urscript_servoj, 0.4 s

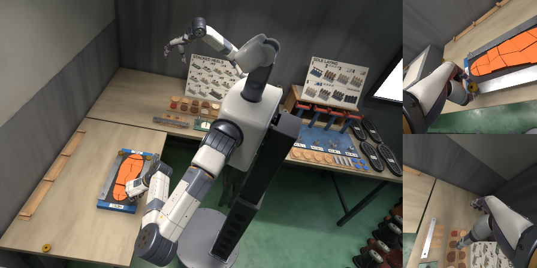R joints 72 62 -43 112 -112 94 -141, 538 -317 432, 0 0 -100, 100 0 0, 96, tips 15 -12 123, 21 106 124, 4 106 125, -13 107 122, -28 104 102. L joints 6 64 -53 134 3 -87 101, 348 296 72, 0 0 -100, -83 -56 0, 14, tips 15 -26 124, 15 -66 126, 7 -45 63, -10 -43 56, -22 -41 51. Torso joints 816. Camera -39 786 1066, 22 -70 -68, -89 -43 16
servoj([1.2606, 1.0884, -0.7545, 1.9604, -1.9605, 1.6451, -2.4573]) # right
rq_move(0) # right
set_thumb([0.015, -0.012, 0.123]) # right
set_index([0.021, 0.106, 0.124]) # right
set_middle([0.004, 0.106, 0.125]) # right
set_ring([-0.013, 0.107, 0.122]) # right
set_little([-0.028, 0.104, 0.102]) # right
servoj([0.1109, 1.1159, -0.9288, 2.3423, 0.0450, -1.5152, 1.7621]) # left
rq_move(217) # left
set_thumb([0.015, -0.026, 0.124]) # left
set_index([0.015, -0.066, 0.126]) # left
set_middle([0.007, -0.045, 0.063]) # left
set_ring([-0.010, -0.043, 0.056]) # left
set_little([-0.022, -0.041, 0.051]) # left
set_torso([0.816])

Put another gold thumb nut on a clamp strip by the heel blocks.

servoj([0.1129, 1.1064, -0.9309, 2.3382, 0.0412, -1.5190, 1.7594]) # left
rq_move(254) # left
set_thumb([0.015, -0.037, 0.122]) # left
set_index([0.016, -0.055, 0.123]) # left
set_little([-0.021, -0.041, 0.052]) # left
